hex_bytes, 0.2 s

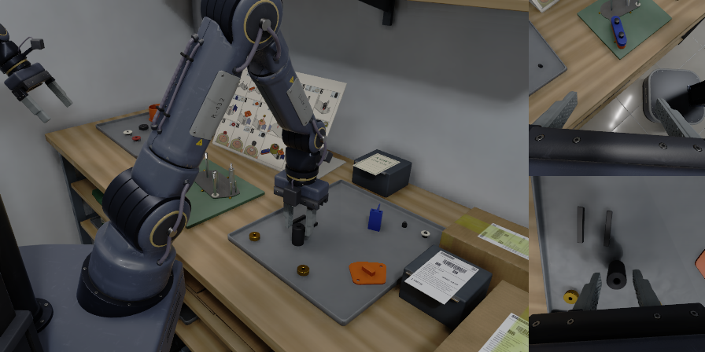R 78 555 795, -1 100 0, 80 1 -59, 43. L -548 382 1079, 57 82 -4, -7 0 -100, 110. Base. Camera 607, 0 47 88, 100 0 0

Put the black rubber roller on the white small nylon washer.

7F67F98268008008009AD800800800800800800000800800800
